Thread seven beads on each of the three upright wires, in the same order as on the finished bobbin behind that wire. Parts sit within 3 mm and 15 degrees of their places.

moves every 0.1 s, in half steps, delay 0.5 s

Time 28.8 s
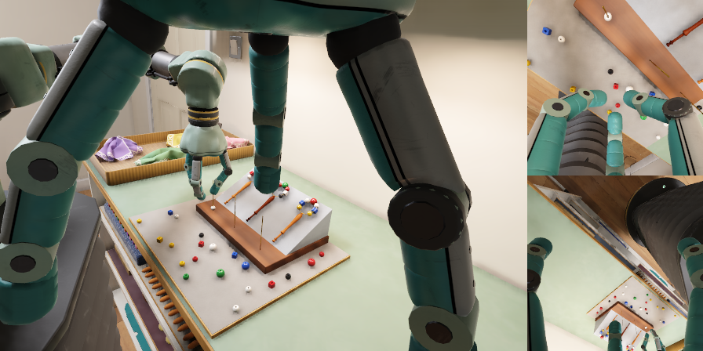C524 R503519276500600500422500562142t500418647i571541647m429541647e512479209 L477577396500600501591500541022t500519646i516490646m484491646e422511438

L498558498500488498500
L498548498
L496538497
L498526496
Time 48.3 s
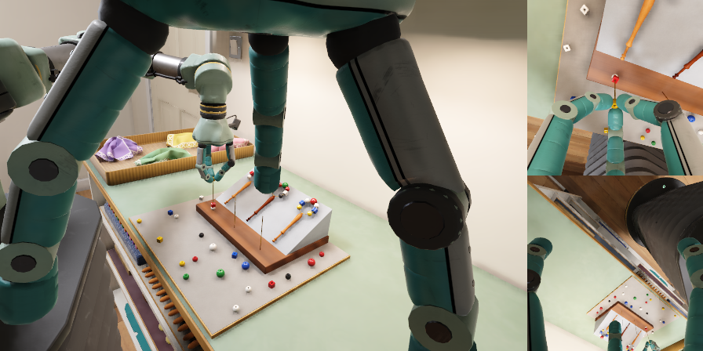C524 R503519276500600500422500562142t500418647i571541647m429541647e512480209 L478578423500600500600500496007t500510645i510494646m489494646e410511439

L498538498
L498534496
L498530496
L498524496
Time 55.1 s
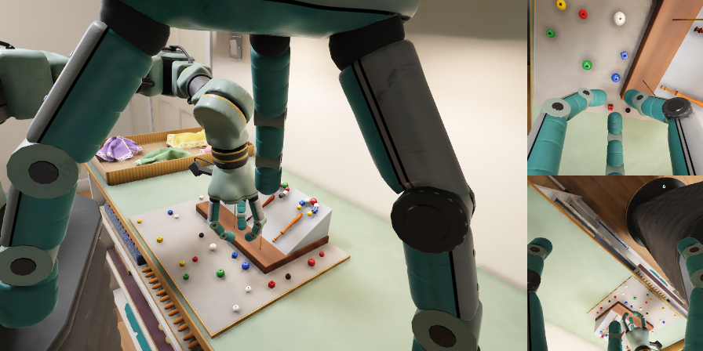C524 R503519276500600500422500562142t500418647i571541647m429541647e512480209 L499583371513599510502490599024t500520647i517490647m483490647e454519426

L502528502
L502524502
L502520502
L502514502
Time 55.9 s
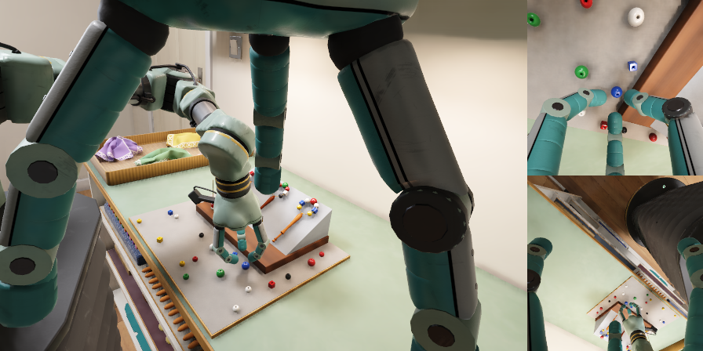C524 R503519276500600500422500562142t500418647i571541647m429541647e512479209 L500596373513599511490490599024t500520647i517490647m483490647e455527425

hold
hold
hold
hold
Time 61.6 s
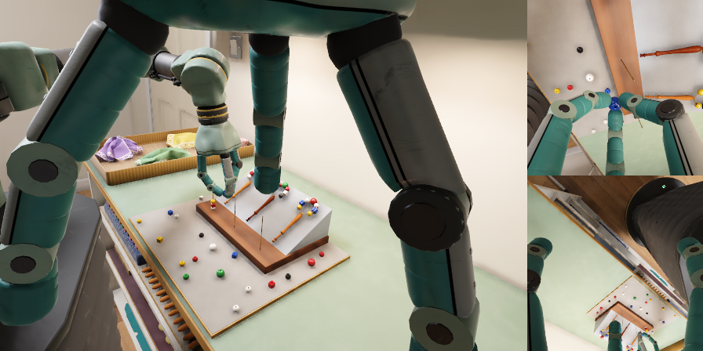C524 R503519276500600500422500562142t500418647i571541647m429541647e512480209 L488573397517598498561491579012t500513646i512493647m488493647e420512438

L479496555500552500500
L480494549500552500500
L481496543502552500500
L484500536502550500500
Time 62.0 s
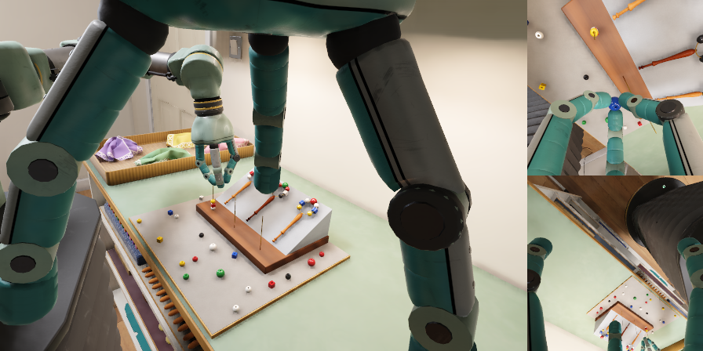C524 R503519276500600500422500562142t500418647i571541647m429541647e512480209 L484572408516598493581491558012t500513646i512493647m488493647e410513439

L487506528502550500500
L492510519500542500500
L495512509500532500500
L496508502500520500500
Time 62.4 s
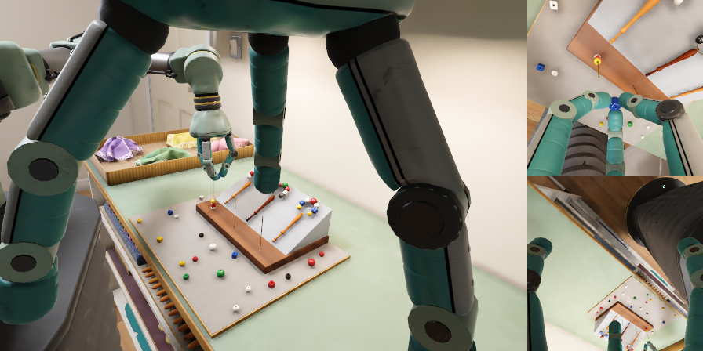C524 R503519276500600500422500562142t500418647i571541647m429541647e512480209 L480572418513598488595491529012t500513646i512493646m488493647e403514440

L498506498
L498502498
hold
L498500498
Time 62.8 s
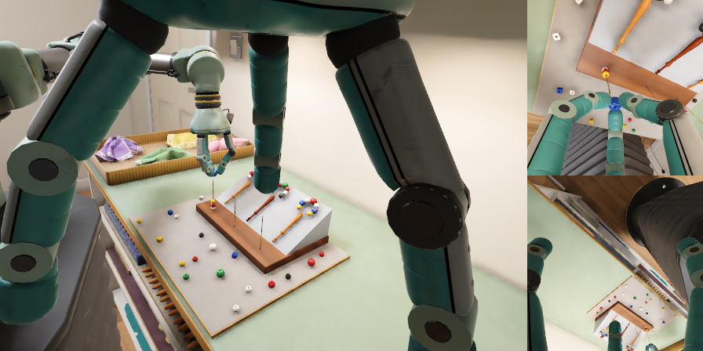C524 R503519276500600500422500562142t500418647i571541647m429541647e512480209 L478574423510598486600491503012t500513646i512493646m488493647e403515440

hold
hold
hold
L498496496
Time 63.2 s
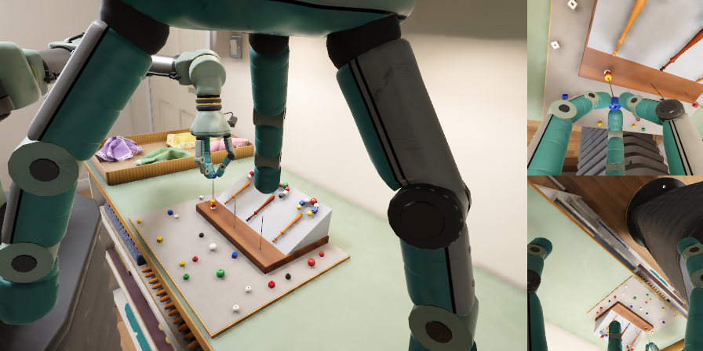C524 R503519276500600500422500562142t500418647i571541647m429541647e512480209 L478575423509598485600491497012t500513646i512493646m488493647e403515440

hold
hold
L499496496
hold
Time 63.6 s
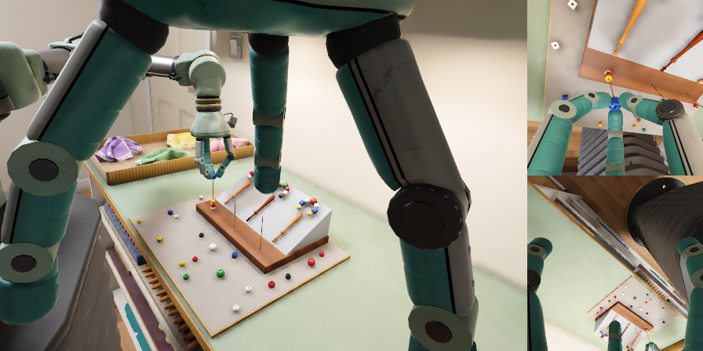C524 R503519276500600500422500562142t500418647i571541647m429541647e512480209 L478575423509598485600491497012t500513646i512493646m488493647e403515440

L499498496t500498499i496503497m505502497
hold
L499500496
L499502496
L499506496
L499508496
L498510498
L498514498
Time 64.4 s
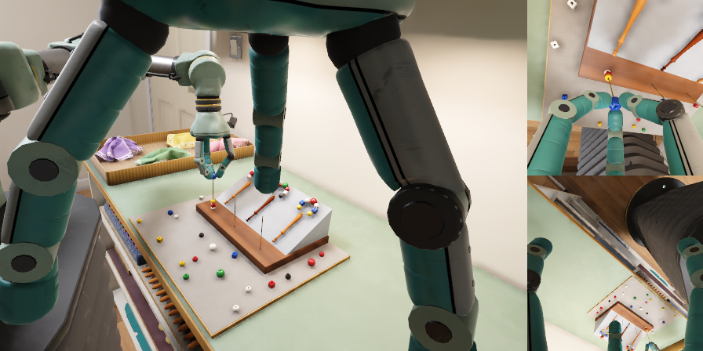C524 R503519276500600500422500562142t500418647i571541647m429541647e512480209 L478575423509598485600491497011t500514646i512494646m488493646e403515440

L500520498i495501498m503503498
L500526498e510500499
L500530498
L500530498
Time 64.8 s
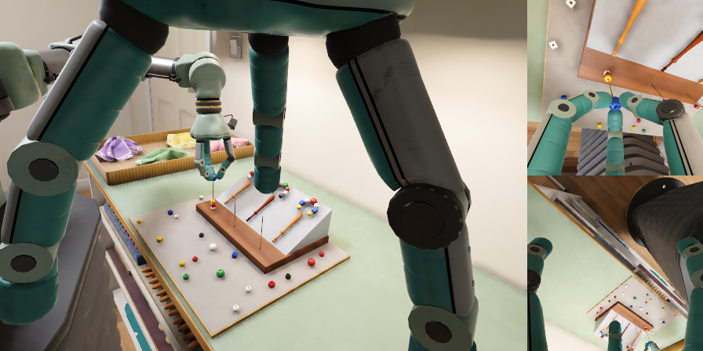C524 R503519276500600500422500562142t500418647i571541647m429541647e512480209 L478577423509598485600491497011t500514646i512494646m488493646e403515440

L500532498
L498530498
L498528498
L498522496
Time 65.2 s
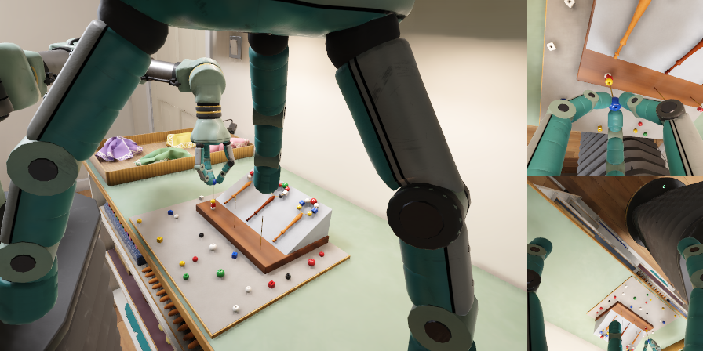C524 R503519276500600500422500562142t500418647i571541647m429541647e512480209 L478580423509598485600491497012t500514646i512493646m488494646e403516440

L498516496
L498508496
L498504496i497503498m505502498
hold
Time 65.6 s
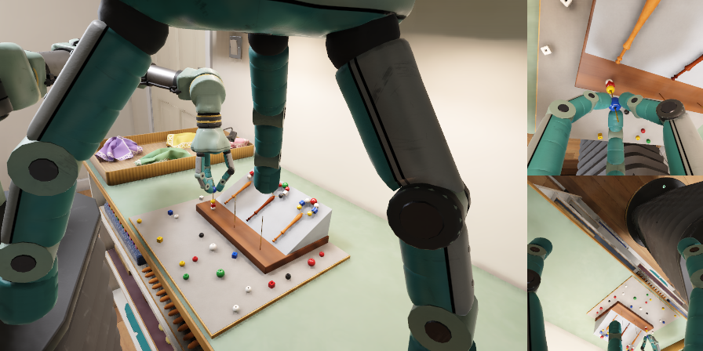C524 R503519276500600500422500562142t500418647i571541647m429541647e512480209 L478586423509598485600491497012t500514646i511493646m487494646e404516440

hold
hold
hold
hold
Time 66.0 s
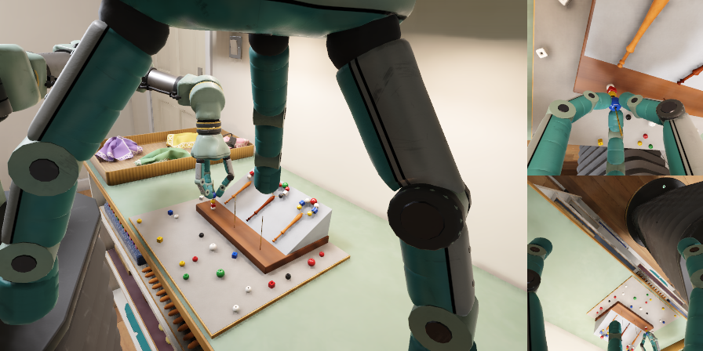C524 R503519276500600500422500562142t500418647i571541647m429541647e512480209 L478589423509598485600491497012t500514646i511493646m487494646e404517440

hold
L499496496i495501498
hold
hold
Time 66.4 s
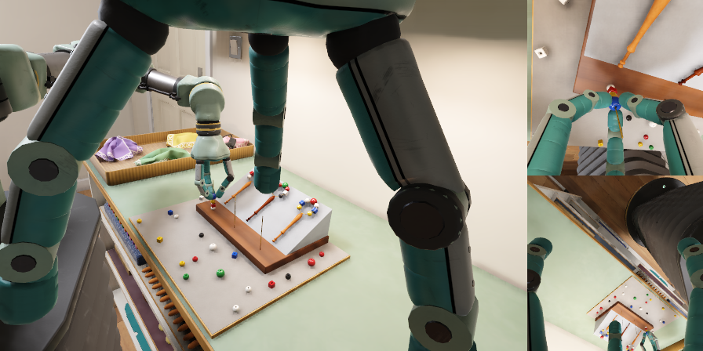C524 R503519276500600500422500562142t500418647i571541647m429541647e512480209 L478590423509598485600491497011t500514646i512494646m488493646e404517440

Li497501499m502502499
Lt500499500i499501500m501501500
Lt500501500i501500500m499500500
Lt500502500i502499500m498499500
Lt500504500i503498500m497498500
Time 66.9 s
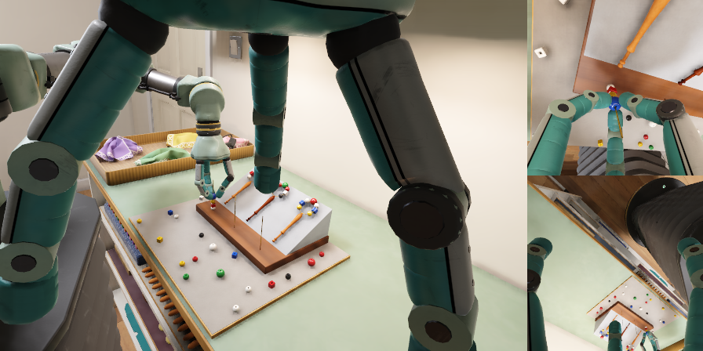C524 R503519276500600500422500562142t500418647i571541647m429541647e512480209 L478589423509598485600491497011t500514646i512494646m488493646e404517440

Lt500504500m497498500
hold
Lt500502500i501499500m498499500
Li501499500m498499500
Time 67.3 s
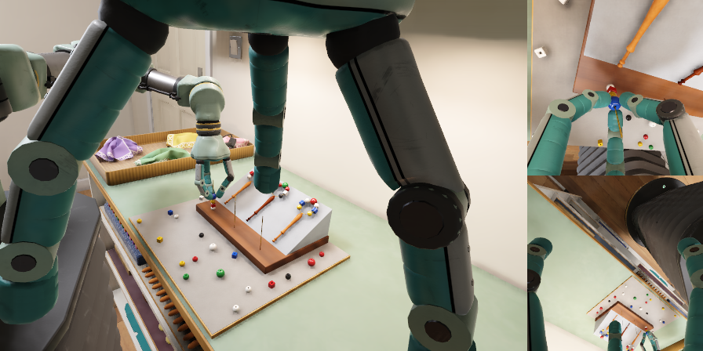C524 R503519276500600500422500562142t500418647i571541647m429541647e512480209 L478589423509598485600491497014t500515646i514493646m487493646e404517440

Lt500501500i501499500
Li501499500
hold
hold
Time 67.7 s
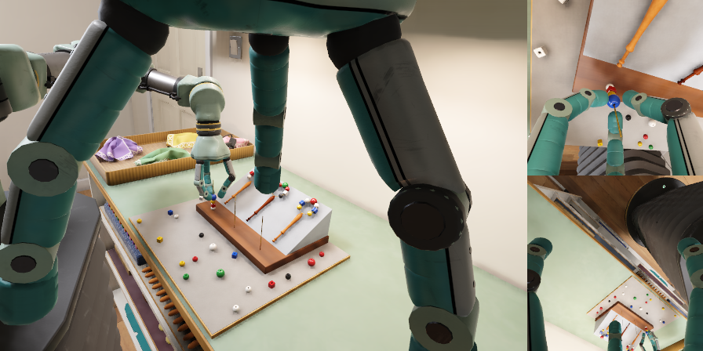C524 R503519276500600500422500562142t500418647i571541647m429541647e512480209 L478589423509598485600491497022t500519646i516491646m484491646e404517440

L500490498
L499484496
L498470498
L498458498
L498440498
L500426500
L506422515502500502500
L515428536504500503500t500497500i498501500m502501500
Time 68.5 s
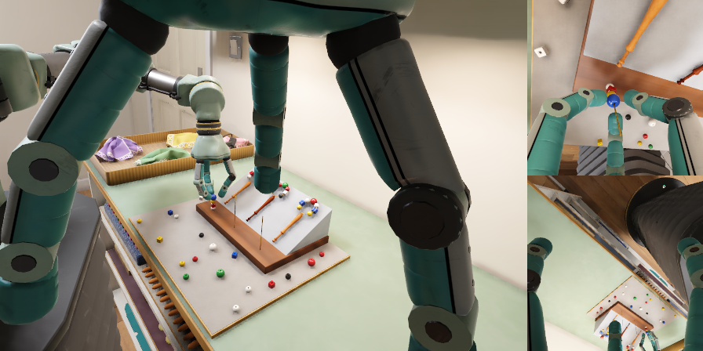C524 R503519276500600500422500562142t500418647i571541647m429541647e512480209 L478589423509598485600491497023t500520646i517490646m483490646e404517440

L524450565507498505500t500497499i496502499m503502499
L531474589507498505500t500498500i498501500m502501500
L535494604509496505500t500498499i497502499m503501499e554482497
L538502610509498505500t500500501i500500501m500500501
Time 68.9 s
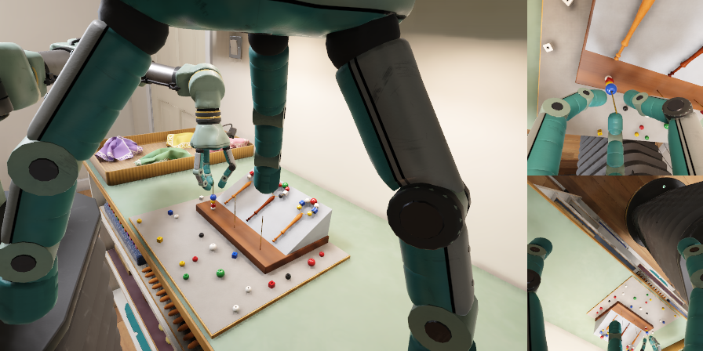C524 R503519276500600500422500562142t500418647i571541647m429541647e512480209 L478579423509598485600491497023t500520646i517490646m483490646e403515440

L538502612509498505500t500498499i497502499m503501499
L536504612509498505500t500501501i501499501m499499501
L535522604511496505500
L534544592511496505500t500501501m499499501
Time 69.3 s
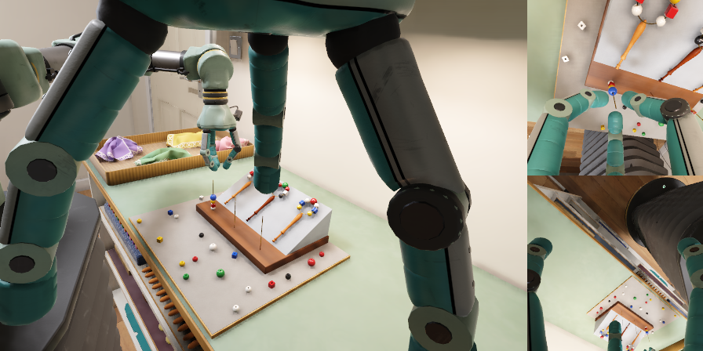C524 R503519276500600500422500562142t500418647i571541647m429541647e512480209 L482572432507599488600493498018t500517646i514492646m485492646e407513440

L528572563511498505500
L523590535510498503500
L511596511508498503500
L504590499508498503500
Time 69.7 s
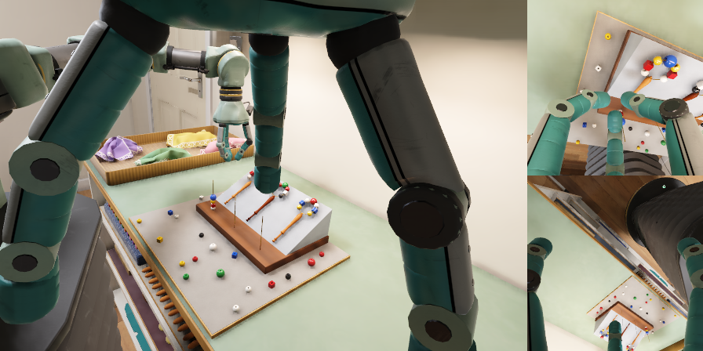C524 R503519276500600500422500562142t500418647i571541647m429541647e512480209 L489573452504600492600496499016t500516646i513492646m486492646e420510438

L501574494506498501500
L501558492
L501540490
L501524492
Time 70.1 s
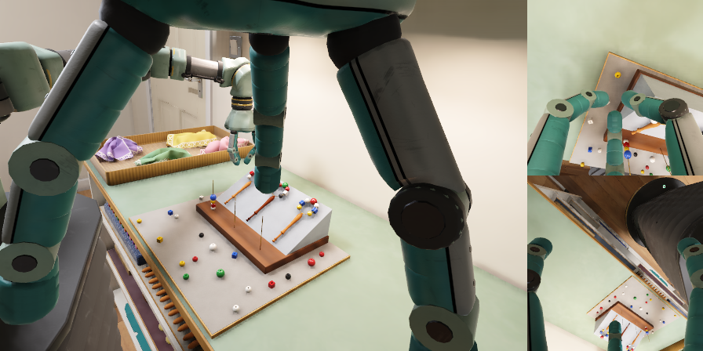C524 R503519276500600500422500562142t500418647i571541647m429541647e512480209 L493583463501600496600499500018t500517647i514492647m485491647e428514437

L499512494
L499504494
hold
hold
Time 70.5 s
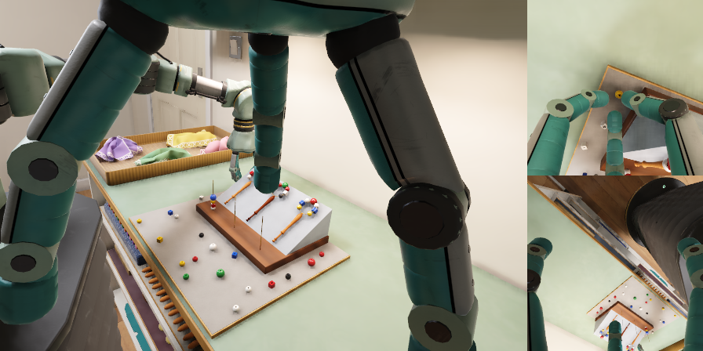C524 R503519276500600500422500562142t500418647i571541647m429541647e512480209 L494597463500600500600500501018t500517647i514491647m485491647e431521436

hold
L499498494
L501502492
L501506492
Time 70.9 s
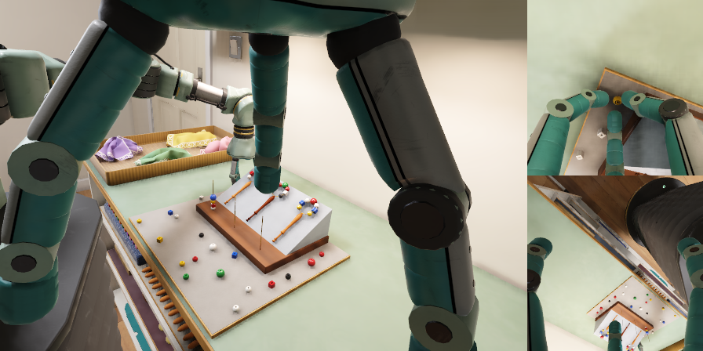C524 R503519276500600500422500562142t500418647i571541647m429541647e512480209 L494600462500600500600500501018t500517647i514491647m485491647e431522436

L499508494
L499508494
L498508496
hold
L498504498
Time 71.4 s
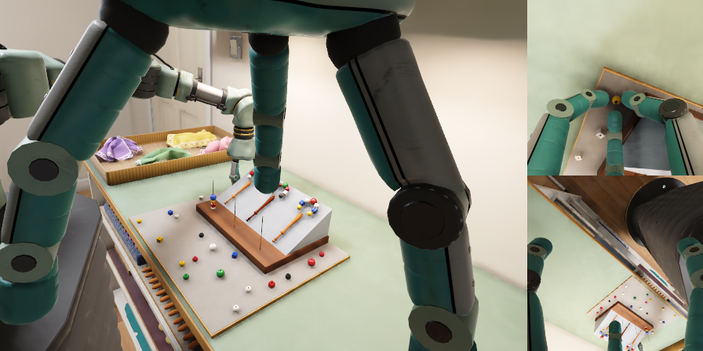C524 R503519276500600500422500562142t500418647i571541647m429541647e512480209 L494601462500600500600500501018t500517647i514491647m485491647e431522436

hold
hold
hold
Lt500495500i496503500m504503500
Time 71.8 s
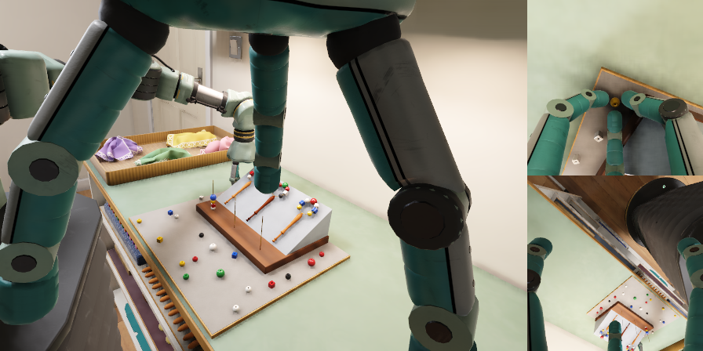C524 R503519276500600500422500562142t500418647i571541647m429541647e512480209 L495602461500600500600500501018t500517647i514491647m485491647e431523436

hold
Lt500495500i496503500m504503500
Lt500497498i496503498m504503498
Lt500496498i495503497m505503497
Li495502498m505503498
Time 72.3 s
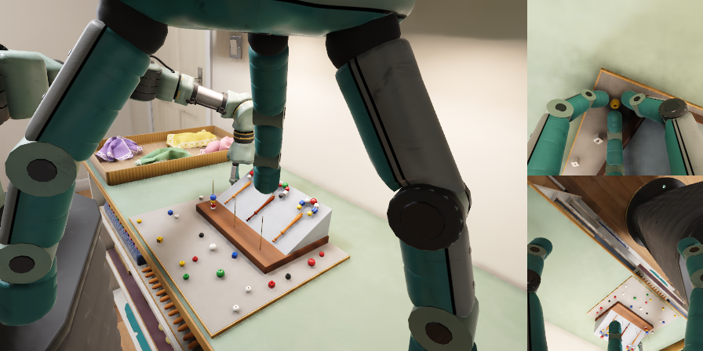C524 R503519276500600500422500562142t500418647i571541647m429541647e512480209 L495603461500600500600500501017t500516647i514492647m486491647e432523436

Li496502499m504502499
hold
L498496496
L498492498m503502498
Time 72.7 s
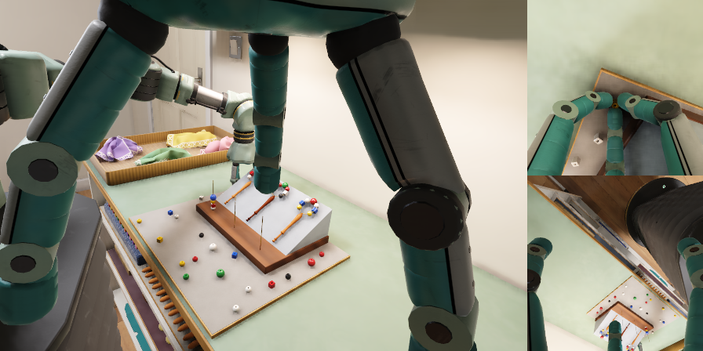C524 R503519276500600500422500562142t500418647i571541647m429541647e512480209 L495603461500600500600500501008t500512646i510494646m490494646e432523436

L496482499
L496466501
L494448501
L488432498
L483420494
L476414483500502500500
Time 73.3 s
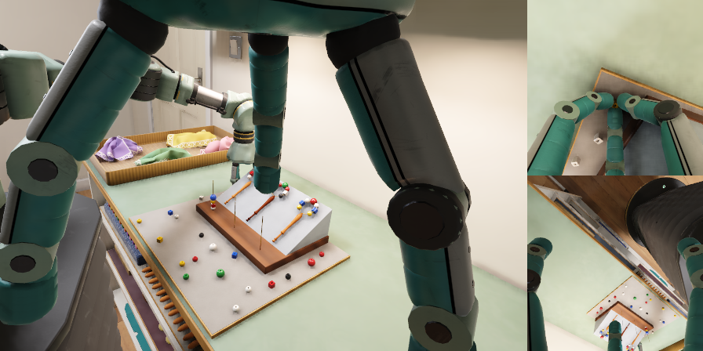C524 R503519276500600500422500562142t500418647i571541647m429541647e512480209 L495603461500600500600500501007t500511646i510495647m490494646e432523436

L472410473
L467410464
L466412454500502502500
L462424438
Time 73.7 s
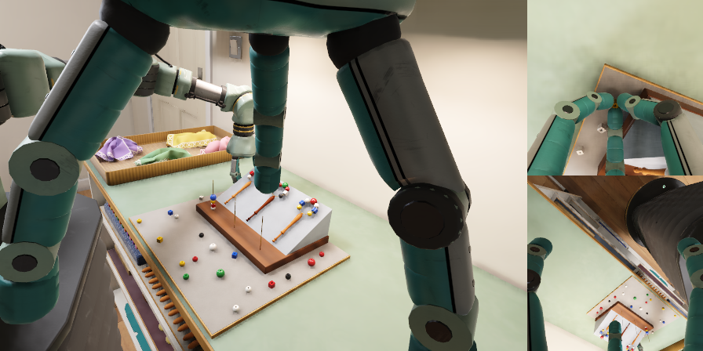C524 R503519276500600500422500562142t500418647i571541647m429541647e512480209 L494597462500600500600500501007t500511646i509495647m490494646e430520436

L460438424500504502500
L463460412
L470476405500504500500
L473490401
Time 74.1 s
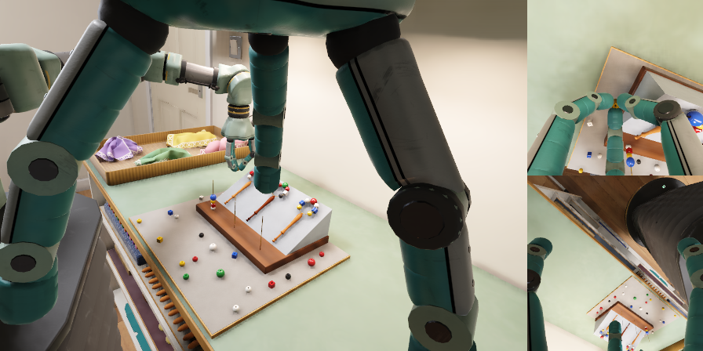C524 R503519276500600500422500562142t500418647i571541647m429541647e512480209 L490583458501600500600499500007t500511646i509495647m490494646e422514438

L476498402498502500500
L478502408498502500500e492500501
L479504416
L483508432498502500500
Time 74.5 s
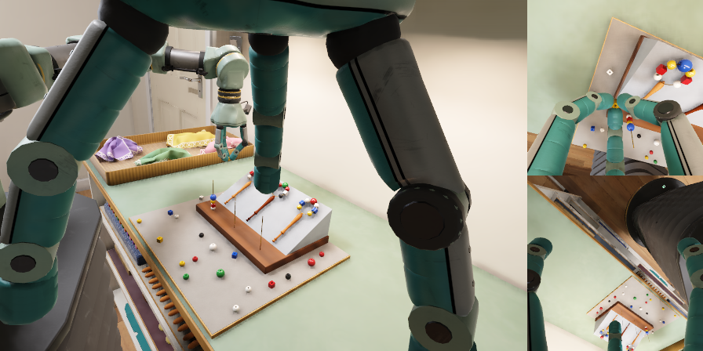C524 R503519276500600500422500562142t500418647i571541647m429541647e512480209 L483572446500600501600500499007t500511646i509495647m490494646e412511439

L487514447
L494514467500502500500
L496510482
L499506492
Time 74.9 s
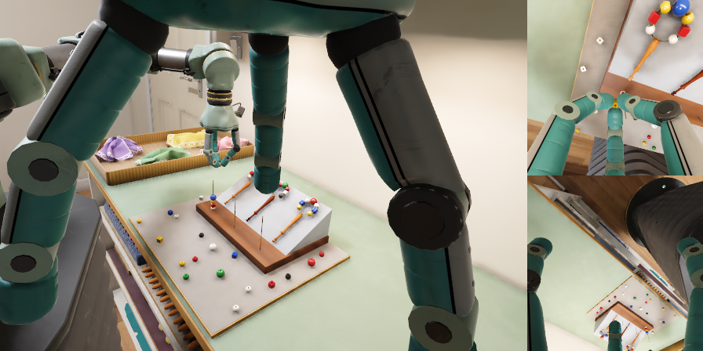C524 R503519276500600500422500562142t500418647i571541647m429541647e512480209 L480572433500600501600500497006t500511646i509495647m490494646e410511439

L498502498
hold
hold
L498498498
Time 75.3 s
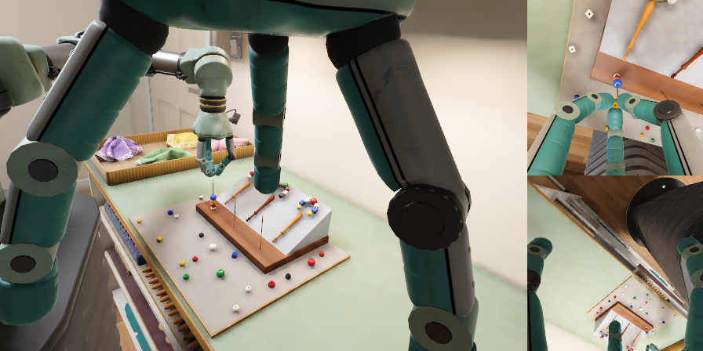C524 R503519276500600500422500562142t500418647i571541647m429541647e513479209 L478575423500600500600500496006t500511646i509495647m490494646e409512439

hold
hold
L502498498
hold
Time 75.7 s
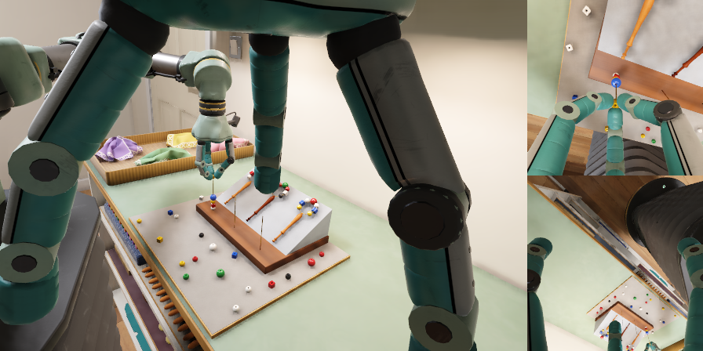C524 R503519276500600500422500562142t500418647i571541647m429541647e513479209 L478576423500600500600500496006t500511646i509495647m490494646e409512439

L502500498t500498499i496502497m503503498
L502500498
L500502498
L500502498
L500504498
L500506498t500497499i498502499m503501499
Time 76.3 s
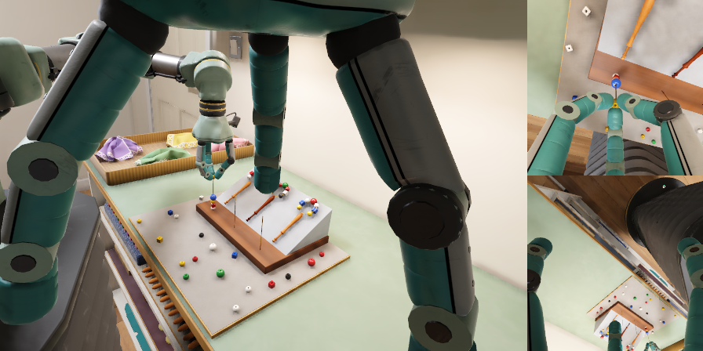C524 R503519276500600500422500562142t500418647i571541647m429541647e513479209 L478576423500600500600500496006t500511646i509495646m490494646e410512439

L500510498
L500516498
L500522498
L500528498m504503498
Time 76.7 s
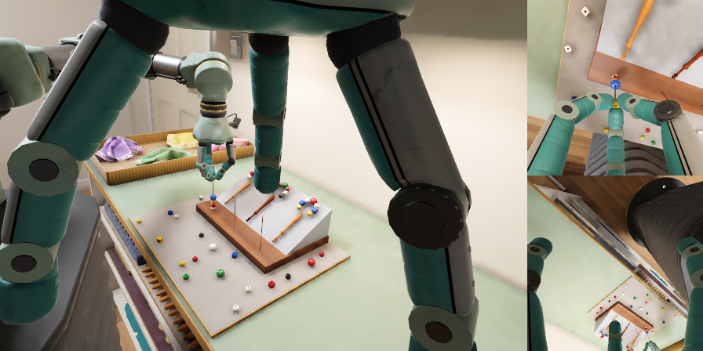C524 R503519276500600500422500562142t500418647i571541647m429541647e513479209 L478577423500600500600500496006t500512646i509495645m490495646e410512439

L500532498
L500530498
L500526498
L498520496
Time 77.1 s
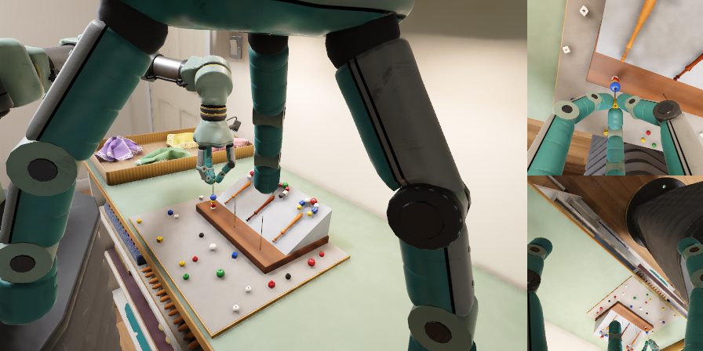C524 R503519276500600500422500562142t500418647i571541647m429541647e513479209 L478579423500600500600500496006t500511646i509495646m490494646e410513439

hold
hold
hold
hold
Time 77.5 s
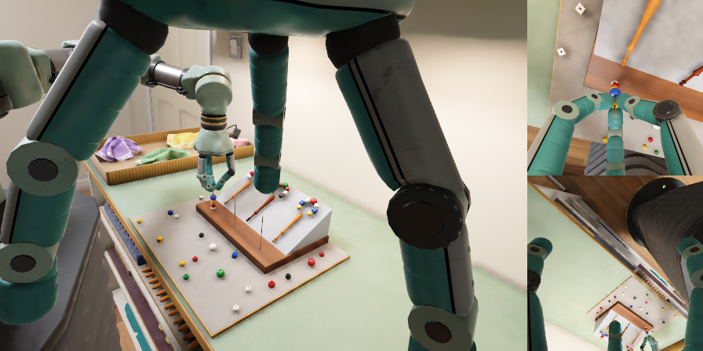C524 R503519276500600500422500562142t500418647i571541647m429541647e513479209 L478585423500600500600500496006t500511646i509495646m490494646e411515439

Lt500499500m503502499
Li499500500m501501500
Lt500501500i501500500m499500500
L500498498t500502500i502499500m498499500
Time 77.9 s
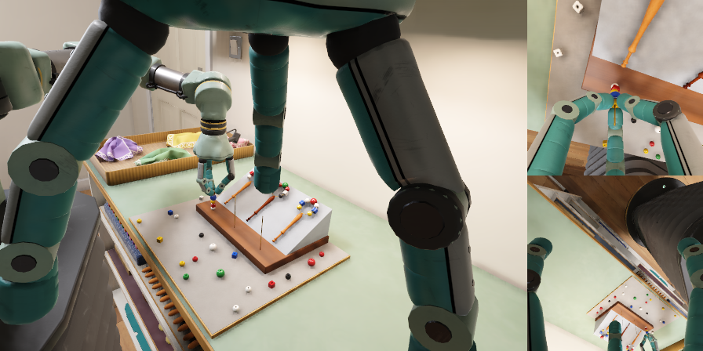C524 R503519276500600500422500562142t500418647i571541647m429541647e513479209 L478587423500600500600500496006t500511646i509495646m490495646e411515439

Lt500503500i503498500m497498500
Lt500504500i504498500m496498500
Lt500505500i505497500m495497500
Lt500504500
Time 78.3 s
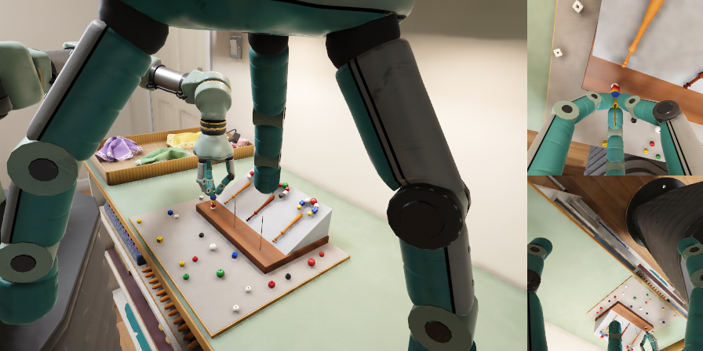C524 R503519276500600500422500562142t500418647i571541647m429541647e513479209 L478587423500600500600500496007t500512647i510495646m490494647e411515440

Lt500503500
hold
Li501499501
hold
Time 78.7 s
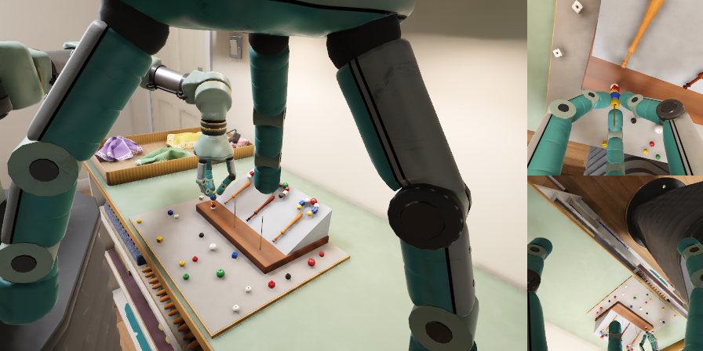C524 R503519276500600500422500562142t500418647i571541647m429541647e513479209 L478587423500600500600500496014t500515647i513493646m487493647e411515439

hold
L498492498
L498486498
L500476498
L500466498
L499454496
L501442496
